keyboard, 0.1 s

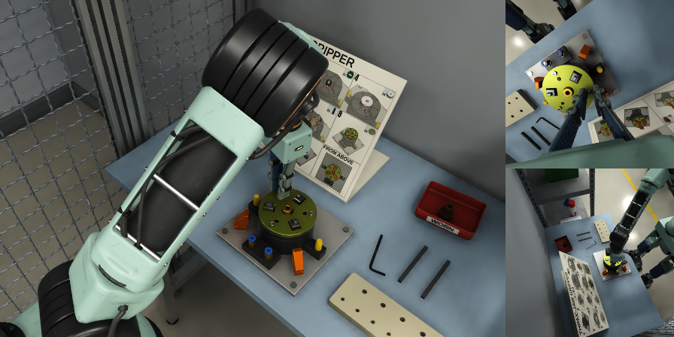R 60 760 642, 0 100 0, -53 0 85, 16. Base. Camera 867, 0 74 67, 100 -1 0

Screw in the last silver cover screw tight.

> x9
